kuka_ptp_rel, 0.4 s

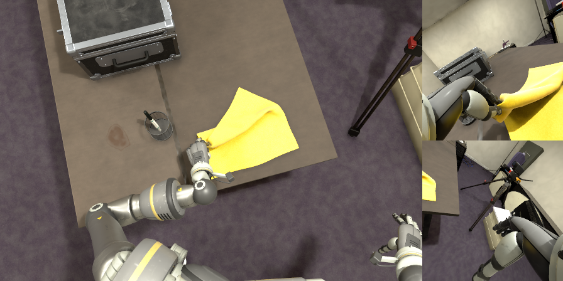R joints 121 84 -81 132 -120 66 -126, 632 -305 254, 0 0 -100, 100 0 0, 81, tips 13 -10 103, 18 89 104, 3 89 105, -11 90 102, -24 88 86. L joints 42 38 -34 129 -24 -94 91, 619 246 85, 38 8 -92, -61 -73 -31, 0, tips 14 -30 105, 21 -42 106, 5 -43 105, -8 -36 47, -18 -35 42. Torso joints 81. Camera 451 115 1181, 17 11 -98, 50 -87 -1

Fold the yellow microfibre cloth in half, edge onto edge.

R: PTP_REL {A1 -0.07, A2 -0.03, A3 -0.06, A4 0.00, A5 -0.08, A6 -0.02, A7 0.05}
L: PTP_REL {A1 -4.47, A2 -2.15, A3 -5.73, A4 -3.45, A5 -11.90, A6 4.15, A7 7.57}
